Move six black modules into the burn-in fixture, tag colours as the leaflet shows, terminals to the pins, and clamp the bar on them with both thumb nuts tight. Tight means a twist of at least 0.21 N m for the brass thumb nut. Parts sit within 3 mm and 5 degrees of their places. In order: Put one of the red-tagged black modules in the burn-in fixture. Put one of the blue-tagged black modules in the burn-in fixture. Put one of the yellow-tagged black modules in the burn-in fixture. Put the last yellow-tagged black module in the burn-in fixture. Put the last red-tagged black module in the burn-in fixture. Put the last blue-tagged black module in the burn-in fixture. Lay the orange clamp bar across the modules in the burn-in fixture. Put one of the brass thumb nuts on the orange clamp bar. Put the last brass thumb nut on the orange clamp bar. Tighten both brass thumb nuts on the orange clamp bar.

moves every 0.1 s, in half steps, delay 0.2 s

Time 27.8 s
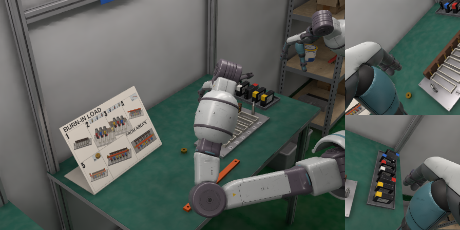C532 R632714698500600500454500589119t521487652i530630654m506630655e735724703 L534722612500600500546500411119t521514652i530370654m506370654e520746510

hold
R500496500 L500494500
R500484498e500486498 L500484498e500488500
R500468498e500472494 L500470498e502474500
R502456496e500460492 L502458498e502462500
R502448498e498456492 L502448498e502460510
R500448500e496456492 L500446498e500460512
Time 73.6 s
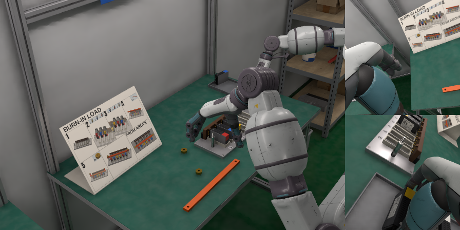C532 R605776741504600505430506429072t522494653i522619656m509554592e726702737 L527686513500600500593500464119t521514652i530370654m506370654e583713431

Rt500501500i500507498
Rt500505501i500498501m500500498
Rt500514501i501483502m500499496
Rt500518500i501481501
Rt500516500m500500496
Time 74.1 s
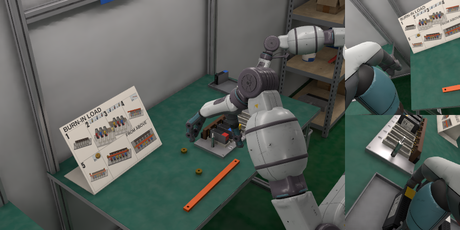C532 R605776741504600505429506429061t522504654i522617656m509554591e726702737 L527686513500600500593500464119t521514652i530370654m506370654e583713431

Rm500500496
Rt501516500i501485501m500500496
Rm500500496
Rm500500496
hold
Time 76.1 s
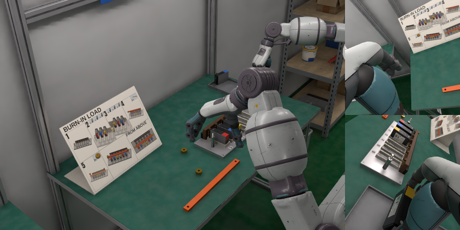C532 R605757741504600505429506429058t522507654i521614655m509555579e727701737 L527686513500600500593500464119t521514652i530370654m506370654e583713431

R464478434502466498500
R456472420504454498500
R454472410504444498500
R456476412504440498500
R456480416506436498500e400464506
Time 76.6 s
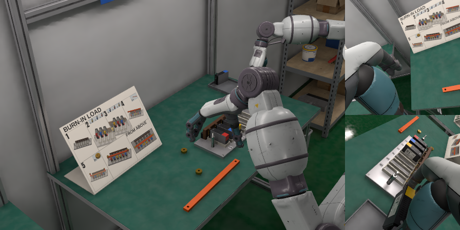C532 R598752727504600508451509413058t522507654i521614655m509555579e718696739 L527686513500600500593500464119t521514652i530370654m506370654e583713431

R456484418506434498500e396460500 Le498506502
R456492418506434498500e396462496
R458500420506434498500e398472492
R458502420506434500500e400476488
R462510418506434500500e400482484
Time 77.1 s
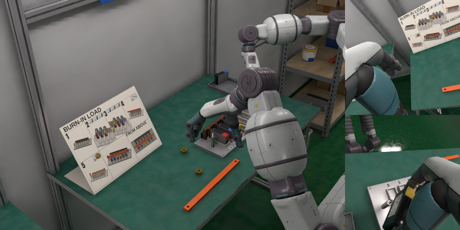C532 R587749705498599514508515401058t522507654i521614655m509555579e693687739 L527686513500600500593500464119t521514652i530370654m506370654e583714431

R460516416504436502500e400486480
R458520414504440502500e398484474
R458522418504448502500e406486472
R460522424504456502500e416492472
R468524440502468502500e432504476
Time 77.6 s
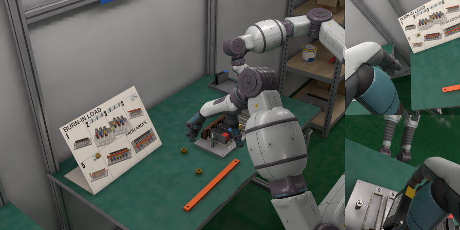C532 R576753683488598515560519423058t522507654i521614655m509555579e666682734 L527686513500600500593500464119t521514652i530370654m506370654e583713431

R478522456500482502500e452506482
R490514478500492502500e480500492
R496502494e496496498
hold
hold
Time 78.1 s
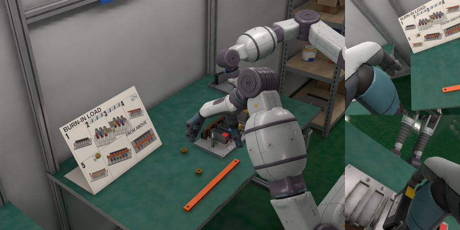C532 R569758671483598514575521437058t522507654i521614655m509555579e650681729 L526686513500600500593500464119t521514652i530370654m506370654e583713431

R500516500498500502500
R498532500
R498542502
R496538504
R498534504e496512500
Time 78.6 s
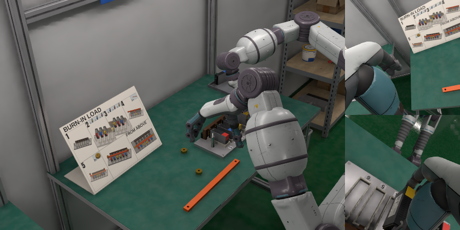C532 R569762671482598513575522437058t522507654i521614655m509555579e650683729 L527686513500600500593500464119t521514652i530370654m506370654e583713431

R498530502500502502500e498508500
R498522500e498506500
R500514500t500512500i501488501
R500506500t500504500i500496500
Rt500499500i500501500
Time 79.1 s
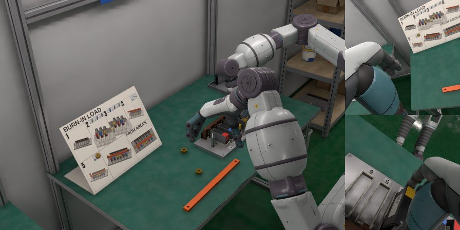C532 R568770672482598513574522436058t522507654i521614655m509555579e649687729 L527686513500600500593500464119t521514652i530370654m506370654e583713431

hold
Rt500499500i500501500
Rt500499500
Rt500497500i500503500
Rt500491500i500506500m500499504
